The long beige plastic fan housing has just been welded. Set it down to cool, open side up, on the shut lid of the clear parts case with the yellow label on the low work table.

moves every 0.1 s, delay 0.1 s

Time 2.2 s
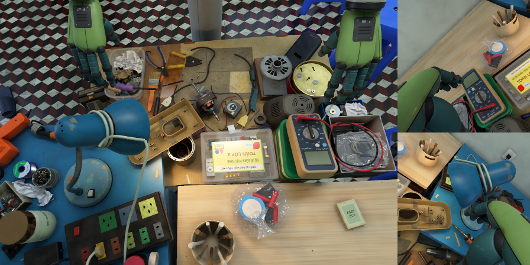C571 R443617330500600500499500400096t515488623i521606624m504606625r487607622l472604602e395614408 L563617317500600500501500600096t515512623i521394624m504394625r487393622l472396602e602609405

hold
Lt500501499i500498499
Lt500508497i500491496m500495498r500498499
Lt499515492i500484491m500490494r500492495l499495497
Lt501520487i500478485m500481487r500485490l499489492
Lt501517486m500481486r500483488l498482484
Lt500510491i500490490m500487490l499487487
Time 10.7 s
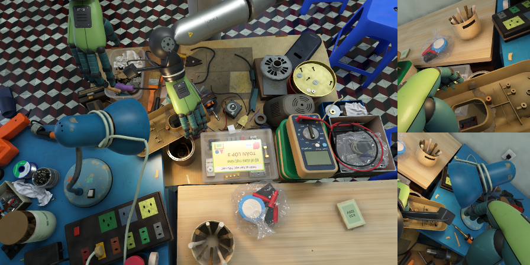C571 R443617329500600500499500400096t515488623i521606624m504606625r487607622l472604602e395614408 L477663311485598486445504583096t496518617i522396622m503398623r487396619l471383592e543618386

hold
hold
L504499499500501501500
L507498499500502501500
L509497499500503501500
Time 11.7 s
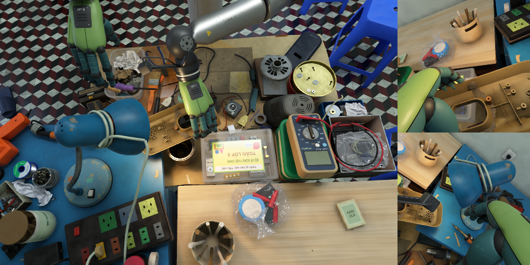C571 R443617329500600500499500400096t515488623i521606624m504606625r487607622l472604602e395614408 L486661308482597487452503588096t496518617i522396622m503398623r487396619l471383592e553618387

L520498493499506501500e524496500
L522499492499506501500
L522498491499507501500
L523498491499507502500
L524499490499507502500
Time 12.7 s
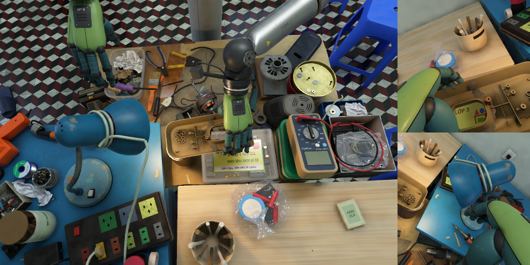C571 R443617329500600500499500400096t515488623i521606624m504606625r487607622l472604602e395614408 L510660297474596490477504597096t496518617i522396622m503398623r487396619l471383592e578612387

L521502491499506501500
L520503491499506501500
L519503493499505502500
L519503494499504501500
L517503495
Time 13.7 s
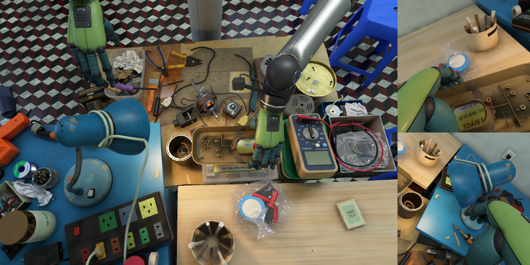C571 R443617329500600500499500400096t515488623i521606624m504606625r487607622l472604602e395614408 L527663290471595492488505599096t496518617i522396622m502398624r487396619l471383592e587607389

L504501500
hold
L500500500
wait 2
L500502500
L501505499
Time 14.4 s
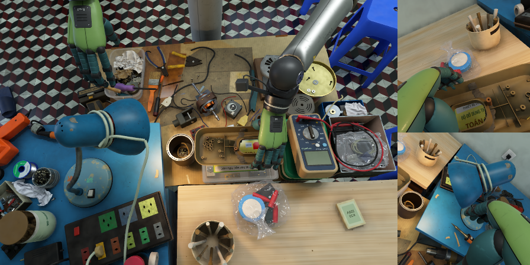C571 R443617329500600500499500400096t515488623i521606624m504606625r487607622l472604602e395614408 L528664290471595492488505599096t496518617i522396622m502398624r487396619l471383592e588607389

L502509499
L502511498e498500498
L501513498
L500513499
L499514500
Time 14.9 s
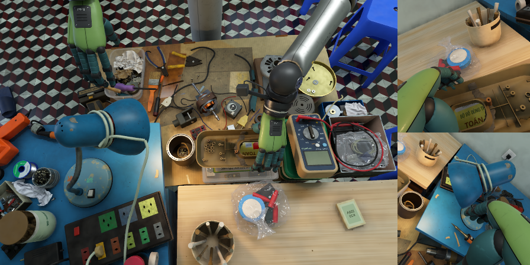C571 R443617329500600500499500400096t515488623i521606624m504606625r487607622l472604602e395614408 L529670289471595492488505599096t496518617i522396622m502398624r487396619l471383592e586608388

L499513500
L500512501
L500511501
L501509500
L500507500
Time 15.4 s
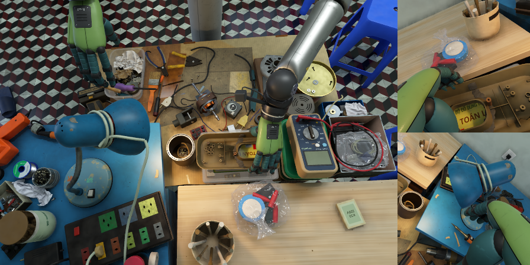C571 R443617329500600500499500400096t515488623i521606624m504606625r487607622l472604602e395614408 L528676290471595492488505599096t496518617i522396622m502398624r487396619l471383592e583610389

L500505500
L500504500
L500504500
L500504500
L500503500
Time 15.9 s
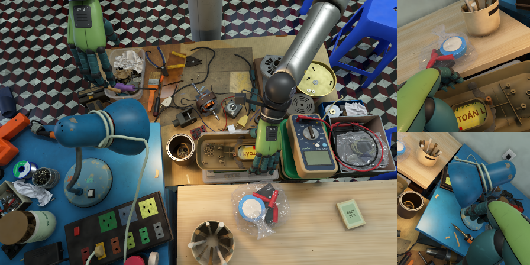C571 R443617329500600500499500400096t515488623i521606624m504606625r487607622l472604602e395614408 L529679289471595492488505599096t496518617i522396622m503398623r487396619l471383592e582611389

L501502500
L500502500
hold
L500502500
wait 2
Lt500499500i501491497m500491498r499491497
Lm501491498
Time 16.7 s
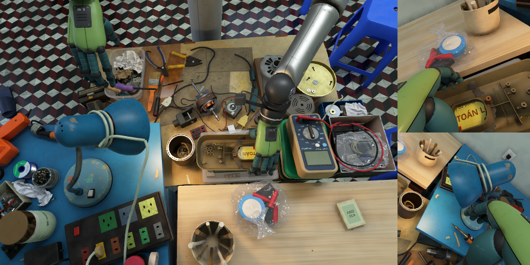C571 R443617330500600500499500400096t515488623i521606624m504606625r487607622l472604602e395614408 L529680289471595491488505599096t496518617i522396622m503398623r487396619l471383592e581611389

Li501491497m501491498r498491497
Lt500501500i501493497m501493498r499494498
Lm500496500r500497500
Li500497499
Li499503502m500500501r501501502
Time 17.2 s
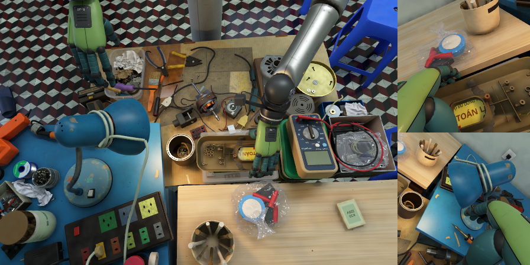C571 R443617329500600500499500400096t515488623i521606624m504606625r487607622l472604602e395614408 L529681289471595492488505599096t496518617i524383617m504385621r486384616l471383592e581612389

Lm500500501
Lm500500501r500501502
Li499503502r500500501
Li499504502m500499501r500499501
Lr500498500
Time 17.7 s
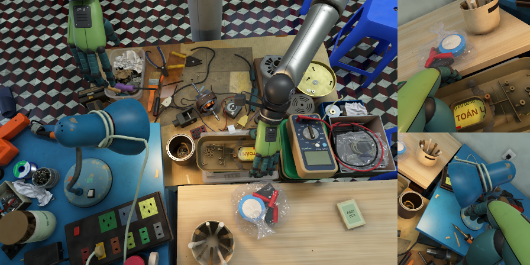C571 R443617329500600500499500400096t515488623i521606624m504606625r487607622l472604602e395614408 L529680289471595492488505599096t495518616i522388620m504385623r486384618l471383592e581612389

Lt515502502i499497499m500500498r501500499l500504504
Lt519507499i499490494m500495493r501495495l500499500
L500500501t515510496i499489493m500493492r501495495l500497497
Lr500493494
L500500501t502505497
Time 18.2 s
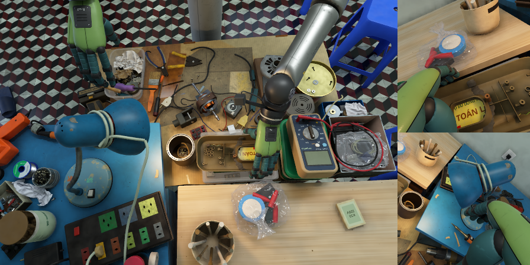C571 R443617329500600500499500400096t515488623i521606624m504606625r487607622l472604602e395614408 L529680290471595492488505599096t513527614i521379615m504378615r487379613l472383592e581612389

Lt502502499r500498498
L500499501
L500495501
L499492500
L498487500
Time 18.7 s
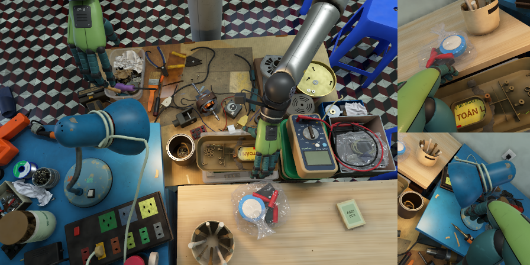C571 R443617329500600500499500400096t515488623i521606624m504606625r487607622l472604602e395614408 L529679290471595492488505599096t515529613i521378614m504378615r487377611l472382591e582611389

L497483500
L498479501
L499477502e511491498
L499473502
L498471502
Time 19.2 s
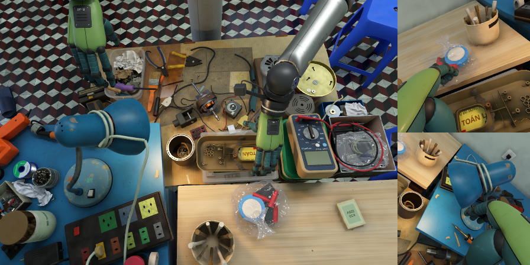C571 R443617329500600500499500400096t515488623i521606624m504606625r487607622l472604602e395614408 L528667291471595491488505599096t515529613i521378614m504378615r487377611l472382591e587608389

L498469505
L498469507
L498470510
L498471512
L500472513
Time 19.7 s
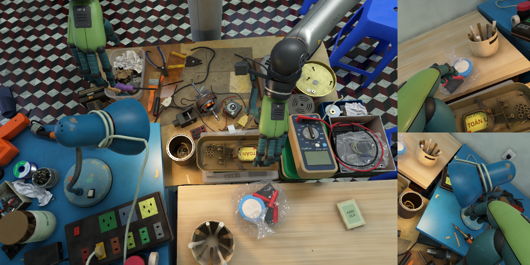C571 R443617329500600500499500400096t515488623i521606624m504606625r487607622l472604602e395614408 L527650295471595491488505599096t515529613i521378614m504378615r487377611l472382591e593604390

L501475514
L501479516
L502483516e513492505
L502486515
L501488513
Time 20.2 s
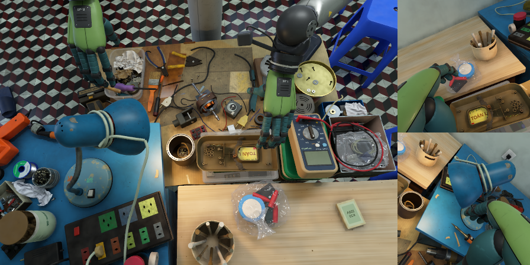C571 R443617329500600500499500400096t515488623i521606624m504606625r487607622l472604602e395614408 L528639303471595491488506599096t515529613i521378614m504378615r487377611l472382591e600600393

L501492511
L501493508
L500496505
hold
hold
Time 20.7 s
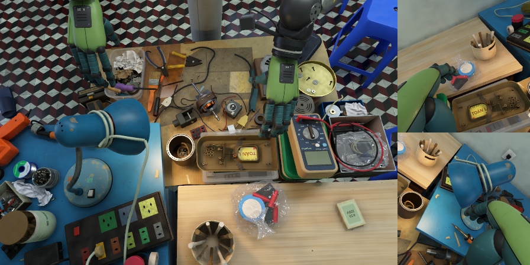C571 R443617329500600500499500400096t515488623i521606624m504606625r487607622l472604602e395614408 L528636307471595491488505599096t515529613i521378614m504378615r487377611l472382591e603599394

hold
hold
hold
hold
hold
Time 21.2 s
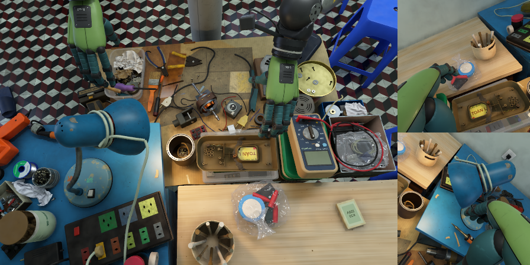C571 R443617329500600500499500400096t515488623i521606624m504606625r487607622l472604602e395614408 L528636307471595492488505599096t515529613i521378614m504378615r487377611l472382591e602599394

hold
hold
hold
hold
hold
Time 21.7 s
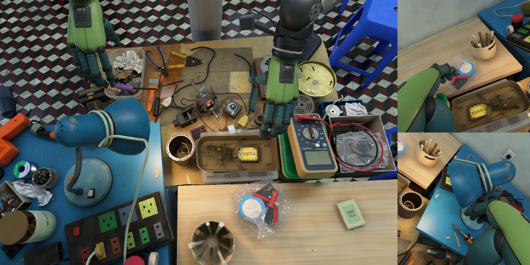C571 R443617329500600500499500400096t515488623i521606624m504606625r487607622l472604602e395614408 L528636307471595492488505599096t515529613i521378614m504378615r487377611l472382591e602599394

done
